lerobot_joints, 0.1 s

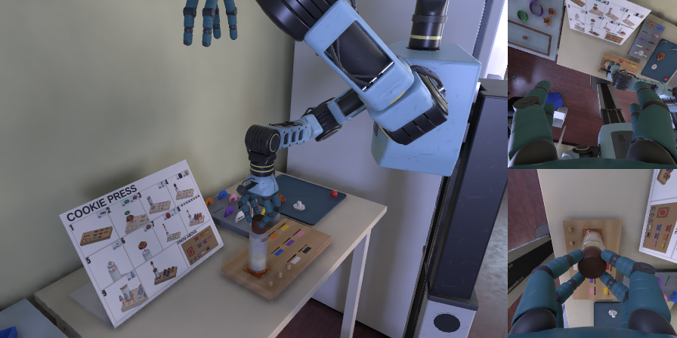R joints 47 3 -73 88 46 -99 93, 379 65 200, 0 0 -100, 95 -31 0, 22, tips 19 -19 131, 19 20 131, -19 18 131, -19 -19 131. L joints 136 35 -100 76 -56 115 -44, 449 196 669, 0 0 -100, 0 -100 0, 112, tips 19 66 131, 19 -66 131, -19 -66 131, -19 66 131. Torso joints 887. Base. Camera 119 920 745, 28 -87 -41, -95 -32 2
{"right_j1.pos": 46.8, "right_j2.pos": 3.1, "right_j3.pos": -73.0, "right_j4.pos": 88.2, "right_j5.pos": 45.6, "right_j6.pos": -98.7, "right_j7.pos": 92.5, "right_grip.pos": 20, "right_thumb_x.pos": 19.3, "right_thumb_y.pos": -19.1, "right_thumb_z.pos": 130.5, "right_index_x.pos": 18.6, "right_index_y.pos": 19.5, "right_index_z.pos": 130.5, "right_middle_x.pos": -18.6, "right_middle_y.pos": 18.1, "right_middle_z.pos": 131.1, "right_ring_x.pos": -18.6, "right_ring_y.pos": -18.6, "right_ring_z.pos": 130.7, "left_j1.pos": 136.3, "left_j2.pos": 34.6, "left_j3.pos": -99.6, "left_j4.pos": 75.6, "left_j5.pos": -56.1, "left_j6.pos": 115.3, "left_j7.pos": -44.5, "left_grip.pos": 100, "left_thumb_x.pos": 18.6, "left_thumb_y.pos": 66.1, "left_thumb_z.pos": 131.0, "left_index_x.pos": 18.6, "left_index_y.pos": -66.1, "left_index_z.pos": 131.0, "left_middle_x.pos": -18.6, "left_middle_y.pos": -66.1, "left_middle_z.pos": 131.0, "left_ring_x.pos": -18.6, "left_ring_y.pos": 66.1, "left_ring_z.pos": 131.0, "t1.pos": 887.0, "forward.pos": 0.0, "left.pos": 0.0, "turn_left.pos": 0.0}

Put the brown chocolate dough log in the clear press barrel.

{"right_j1.pos": 45.9, "right_j2.pos": 3.4, "right_j3.pos": -73.7, "right_j4.pos": 87.1, "right_j5.pos": 44.8, "right_j6.pos": -96.9, "right_j7.pos": 91.9, "right_grip.pos": 6, "right_thumb_x.pos": 18.9, "right_thumb_y.pos": -15.0, "right_thumb_z.pos": 129.4, "right_index_x.pos": 18.6, "right_index_y.pos": 13.1, "right_index_z.pos": 129.1, "right_middle_x.pos": -18.6, "right_middle_y.pos": 9.9, "right_middle_z.pos": 128.7, "right_ring_x.pos": -18.6, "right_ring_y.pos": -11.3, "right_ring_z.pos": 128.5, "left_j1.pos": 136.3, "left_j2.pos": 34.6, "left_j3.pos": -99.6, "left_j4.pos": 75.6, "left_j5.pos": -56.1, "left_j6.pos": 115.3, "left_j7.pos": -44.4, "left_grip.pos": 100, "left_thumb_x.pos": 18.6, "left_thumb_y.pos": 66.1, "left_thumb_z.pos": 131.0, "left_index_x.pos": 18.6, "left_index_y.pos": -66.1, "left_index_z.pos": 131.0, "left_middle_x.pos": -18.6, "left_middle_y.pos": -66.1, "left_middle_z.pos": 131.0, "left_ring_x.pos": -18.6, "left_ring_y.pos": 66.1, "left_ring_z.pos": 131.0, "t1.pos": 887.0, "forward.pos": 0.0, "left.pos": 0.0, "turn_left.pos": 0.0}
